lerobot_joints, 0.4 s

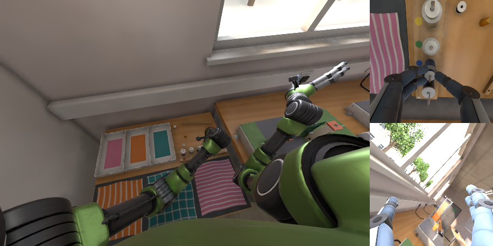R joints 48 14 136 15 -71 30, 463 -636 487, 49 -79 36, -69 -10 72, 126, tips 0 -75 146, 12 74 147, -12 74 147. L joints -60 21 94 -34 -91 -128, 401 -211 86, 1 0 -100, 100 -1 1, 11, tips 0 14 145, 12 -14 146, -12 -14 146. Torso joints 599. Base. Head -10 55. Camera 103 -15 791, 56 -10 -82, -17 -98 0
{"right_j1.pos": 47.6, "right_j2.pos": 13.5, "right_j3.pos": 136.2, "right_j4.pos": 14.6, "right_j5.pos": -71.3, "right_j6.pos": 29.5, "right_grip.pos": 100, "right_thumb_x.pos": 0.0, "right_thumb_y.pos": -74.9, "right_thumb_z.pos": 145.6, "right_index_x.pos": 11.5, "right_index_y.pos": 73.7, "right_index_z.pos": 146.7, "right_middle_x.pos": -11.5, "right_middle_y.pos": 73.7, "right_middle_z.pos": 146.7, "left_j1.pos": -60.1, "left_j2.pos": 21.0, "left_j3.pos": 93.7, "left_j4.pos": -34.1, "left_j5.pos": -91.2, "left_j6.pos": -128.3, "left_grip.pos": 9, "left_thumb_x.pos": 0.0, "left_thumb_y.pos": 14.4, "left_thumb_z.pos": 144.9, "left_index_x.pos": 11.5, "left_index_y.pos": -13.7, "left_index_z.pos": 145.7, "left_middle_x.pos": -11.5, "left_middle_y.pos": -14.1, "left_middle_z.pos": 145.7, "t1.pos": 598.8, "forward.pos": 0.0, "left.pos": 0.0, "turn_left.pos": 0.0, "pan.pos": -10.0, "tilt.pos": 55.0}

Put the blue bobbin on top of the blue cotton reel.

{"right_j1.pos": 47.6, "right_j2.pos": 13.5, "right_j3.pos": 136.2, "right_j4.pos": 14.6, "right_j5.pos": -71.4, "right_j6.pos": 29.5, "right_grip.pos": 100, "right_thumb_x.pos": 0.0, "right_thumb_y.pos": -74.8, "right_thumb_z.pos": 145.6, "right_index_x.pos": 11.5, "right_index_y.pos": 73.6, "right_index_z.pos": 146.8, "right_middle_x.pos": -11.5, "right_middle_y.pos": 73.6, "right_middle_z.pos": 146.8, "left_j1.pos": -60.0, "left_j2.pos": 21.0, "left_j3.pos": 93.7, "left_j4.pos": -34.0, "left_j5.pos": -91.4, "left_j6.pos": -128.4, "left_grip.pos": 15, "left_thumb_x.pos": 0.0, "left_thumb_y.pos": 18.8, "left_thumb_z.pos": 145.2, "left_index_x.pos": 11.5, "left_index_y.pos": -18.1, "left_index_z.pos": 146.3, "left_middle_x.pos": -11.5, "left_middle_y.pos": -18.7, "left_middle_z.pos": 146.0, "t1.pos": 598.7, "forward.pos": 0.0, "left.pos": -0.1, "turn_left.pos": 0.0, "pan.pos": -10.0, "tilt.pos": 55.0}
